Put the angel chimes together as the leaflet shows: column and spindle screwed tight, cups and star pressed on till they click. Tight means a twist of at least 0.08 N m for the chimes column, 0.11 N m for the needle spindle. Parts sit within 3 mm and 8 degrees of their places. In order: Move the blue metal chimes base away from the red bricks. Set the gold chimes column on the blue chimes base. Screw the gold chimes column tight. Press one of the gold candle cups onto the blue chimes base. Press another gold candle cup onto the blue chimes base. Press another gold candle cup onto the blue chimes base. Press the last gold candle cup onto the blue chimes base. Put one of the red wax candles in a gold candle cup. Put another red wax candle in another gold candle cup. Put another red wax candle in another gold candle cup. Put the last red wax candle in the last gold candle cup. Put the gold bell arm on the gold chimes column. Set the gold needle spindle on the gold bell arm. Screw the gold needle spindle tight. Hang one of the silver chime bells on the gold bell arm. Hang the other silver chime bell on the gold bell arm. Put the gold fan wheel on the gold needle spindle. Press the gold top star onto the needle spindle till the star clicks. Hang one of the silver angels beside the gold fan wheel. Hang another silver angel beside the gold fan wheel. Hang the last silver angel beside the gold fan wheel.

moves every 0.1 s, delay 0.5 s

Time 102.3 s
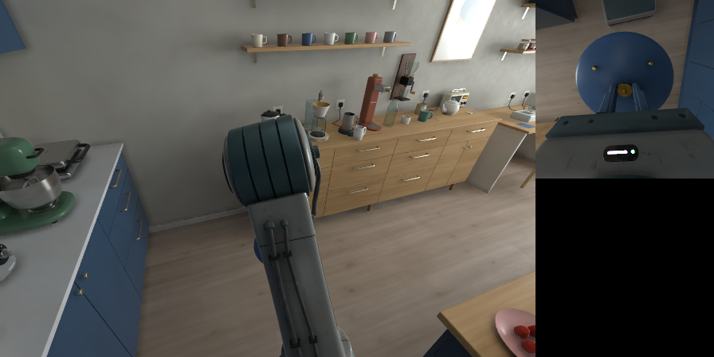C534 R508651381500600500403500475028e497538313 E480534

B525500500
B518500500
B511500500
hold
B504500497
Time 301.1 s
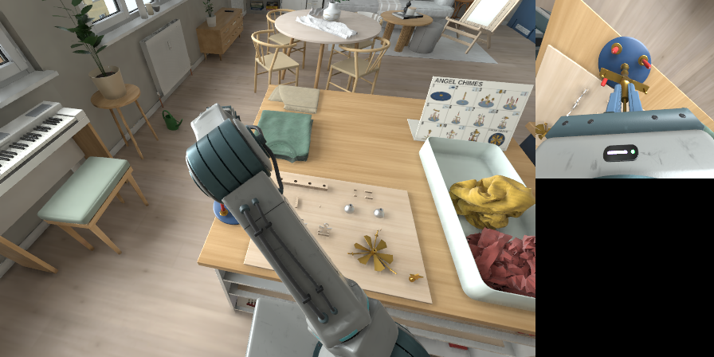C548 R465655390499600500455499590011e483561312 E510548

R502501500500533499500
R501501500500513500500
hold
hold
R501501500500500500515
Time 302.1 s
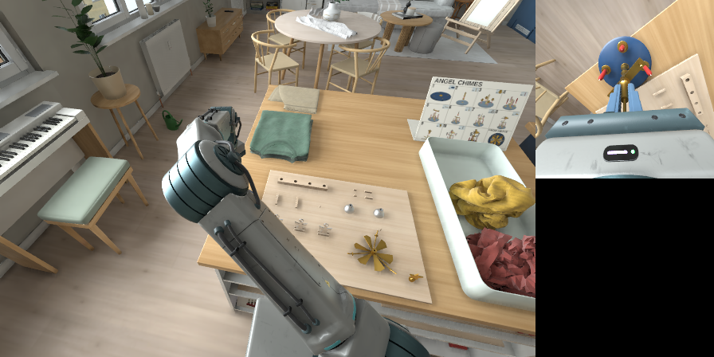C548 R465655391500600501566500575011e474567308 E510548

R500499500500451500500
R500499500500446500500
R500499500500445500500e511492505
R500500500500444500500
R500500500500444500500
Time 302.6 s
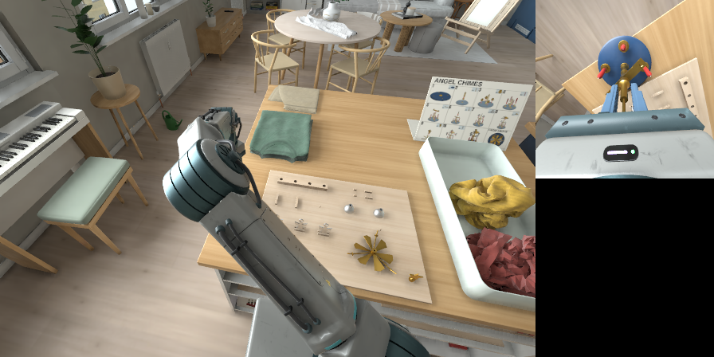C548 R465656390500600500556500583022e475567308 E510548

R500500499500445501500
R500499499500445501500
R501500500500445500500
R500500500500444500500e511496506
R500500500500444500500
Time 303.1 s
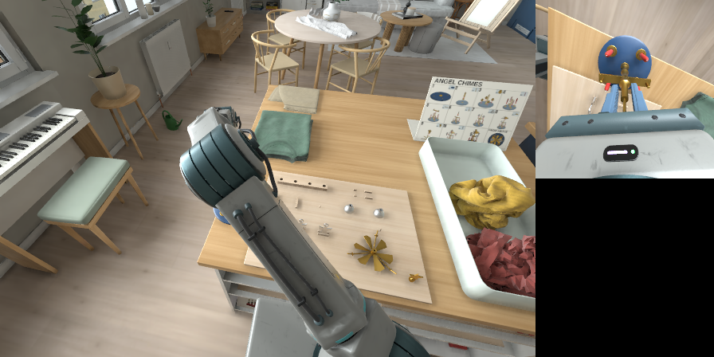C548 R465656391500600500462500593022e481563311 E510548

R500499500500445500500
R500499500500445500500
R500499500500445500500
R500500499500445500500
R500500500500445500500
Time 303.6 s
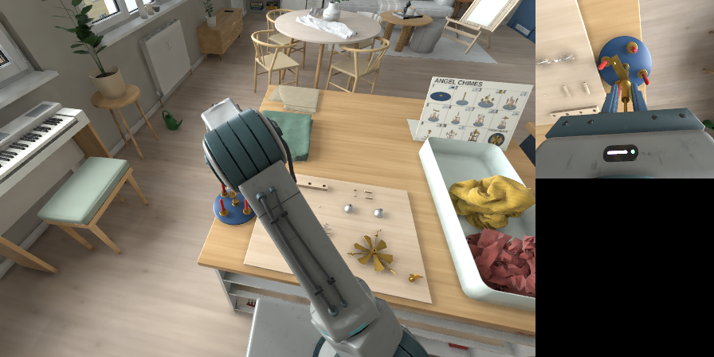C548 R465656390500600500402500518022e488559315 E510548

R500500500500445501500
R500500500500445501500e513499507
R501500500500444500500
R500499500500444500500
R500499500500445500500
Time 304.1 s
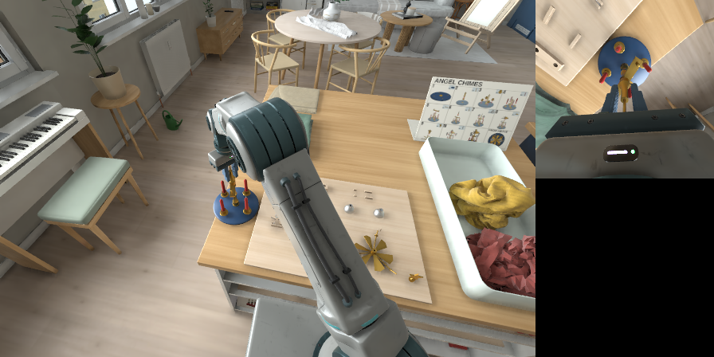C548 R465656390500600500431500428022e496557318 E510548

R501500500500445500500
R500500499500445501500
R500500500500445501500e512501507
R500500500500445500500
R500500500501445500500
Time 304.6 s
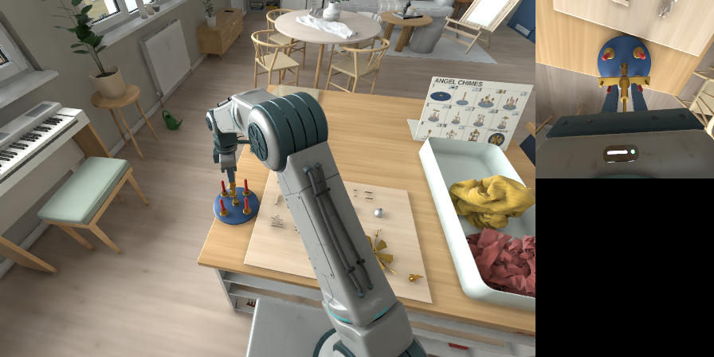C548 R465655390500600500524500403022e503556322 E510548

R500500500500445501500
R501500500500456501500
R500500500500477500500
hold
hold
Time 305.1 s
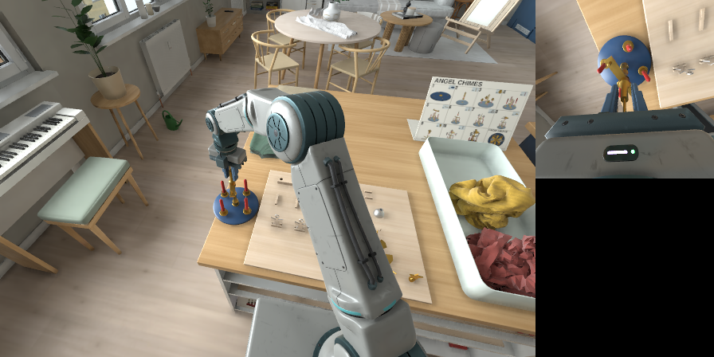C548 R465656390500600500594500467022e510557326 E510548

hold
R501500500500501500478
hold
hold
hold
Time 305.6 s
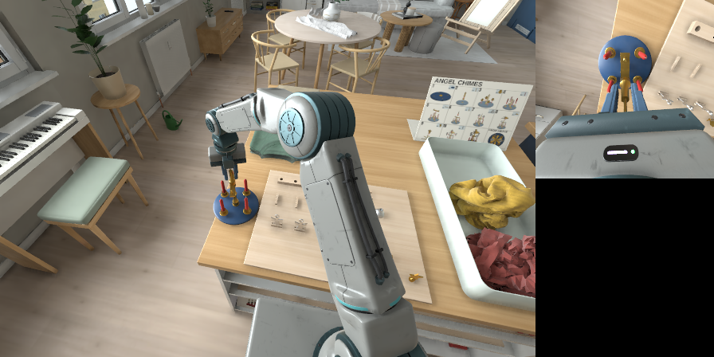C548 R465656390500600500599500517022e515558329 E510548

R500500500500512500500
R500500500500534500500
R500500500500551500500
R500500500500557500500
R500500500500558500500e483497490
R500500500500558500500
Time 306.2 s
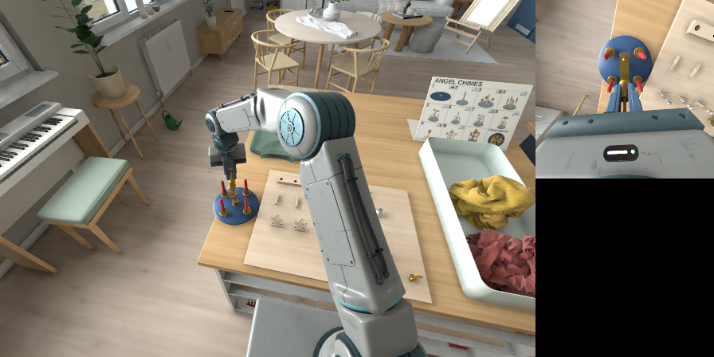C548 R465656390500600500599500516011e515558329 E510548

R500500500500558499500
R501500500499557500500
R501500500499557500500
R501500499500558499500
R501500499500558499500
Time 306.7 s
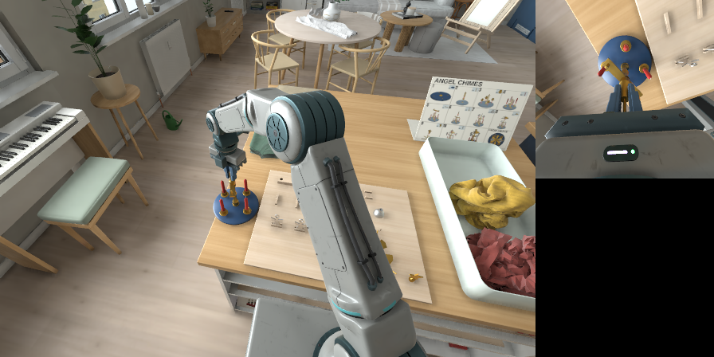C548 R465656390499600500578501438011e509556325 E510548

R501500499499558499500e482503491
R501501500499558500500
R501501499499558499500
R501501499499557500500
R501501499499557500500
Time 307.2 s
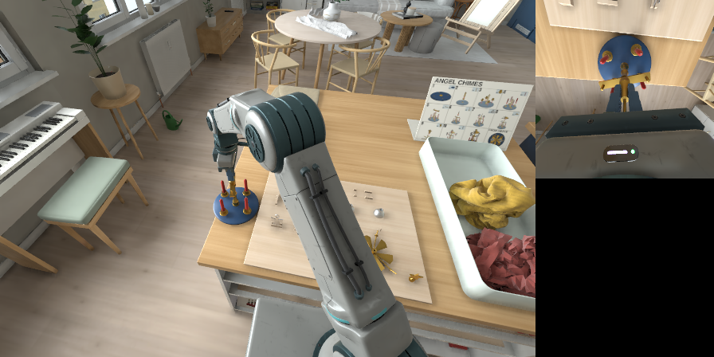C548 R465656390499600501486500401011e502556321 E510548

R501501499500558500500
R501501500499558499500
R501501500499558499500e482508492
R501501500500558500500
R501501499500558500500
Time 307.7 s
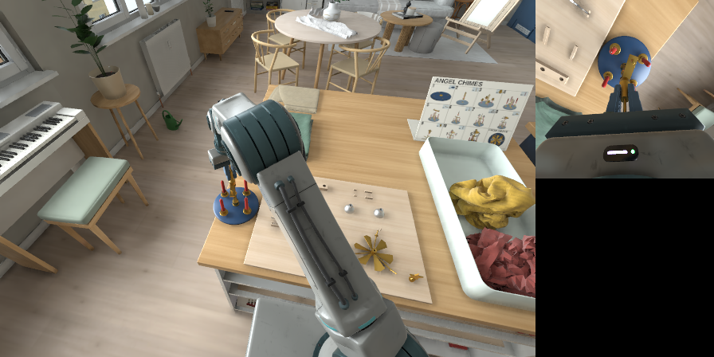C548 R465656390500600500407500462011e494557317 E510548

R501501500500557499500
R501501500500557499500
R501501500500558500500
R501501500500558500500e484511493
R501501500499558499500
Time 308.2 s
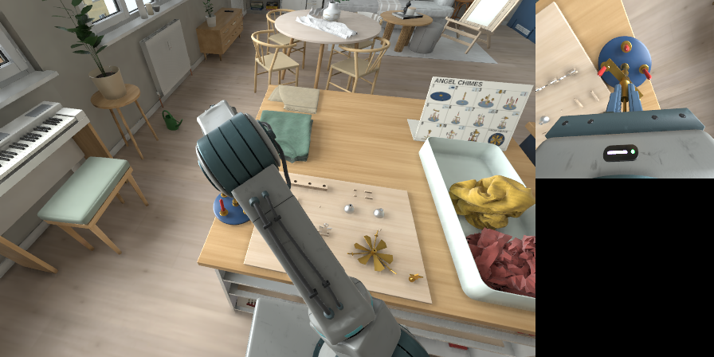C548 R465656391500600500421500561011e486560313 E510548

R501501500499558499500
R501501500500558499500
R501501500500545500500
R501501500500523500500
hold
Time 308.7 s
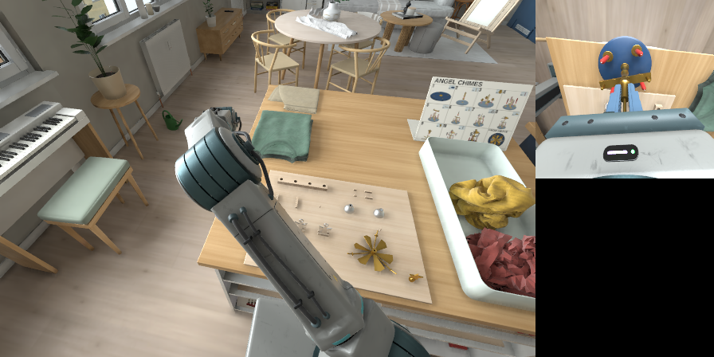C548 R465656390499600500512500599011e478564310 E510548

hold
R501501500500500500515
R501501500500500500511
hold
hold
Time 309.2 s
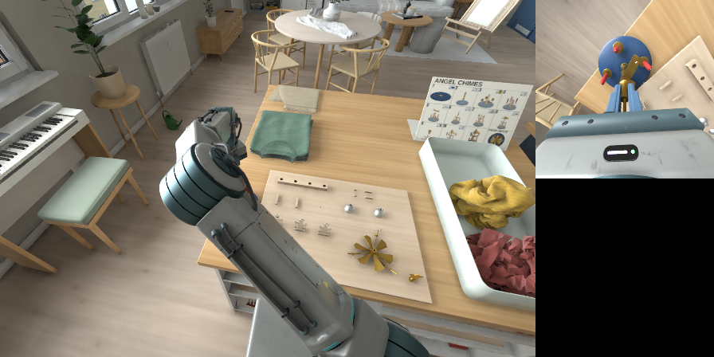C548 R465656390500600501581500558011e473568308 E510548

R500500500500496500500
R500500500500477500500
R500499500500457500500e507494504
R500499500500447500500
R500500500500445500500
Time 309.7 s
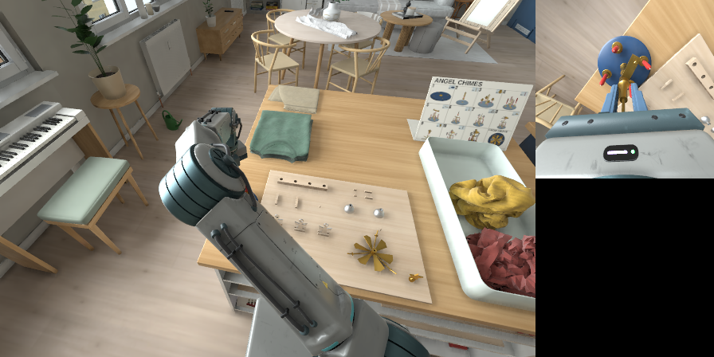C548 R465656390500600501582500558022e473568307 E510548

R500500500500445500500
R501499500500445500500
R500500499500444500500
R500500500500444501500e512493506
R500500500500445501500
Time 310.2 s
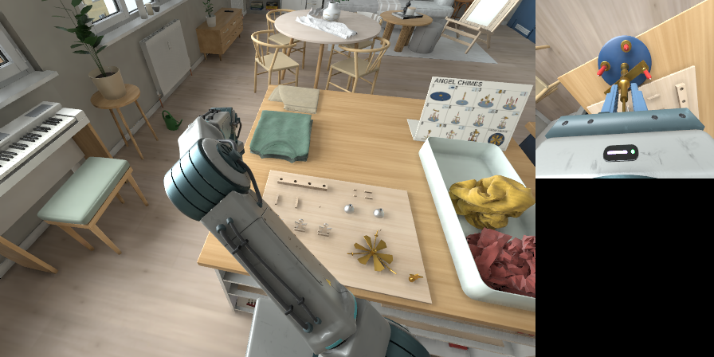C548 R465656390500600500543500590022e476566309 E510548

R500499500500445500500
R500499500500445500500
R500500500500445500500
R500500500500445500500
R500500500500444500500
